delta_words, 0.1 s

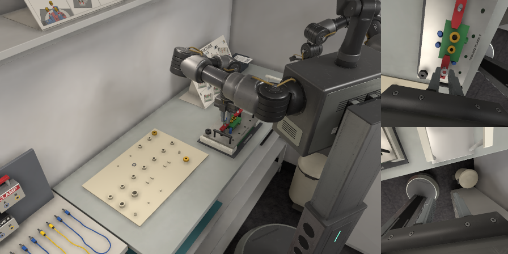R 563 843 1348, 0 100 0, 57 0 82, 44. L 168 917 1179, 0 100 0, 82 0 -57, 19. Base. Camera 1043, 0 63 78, 100 0 0

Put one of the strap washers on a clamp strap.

R right 0 L left 1 down 10 close 19 B500500500
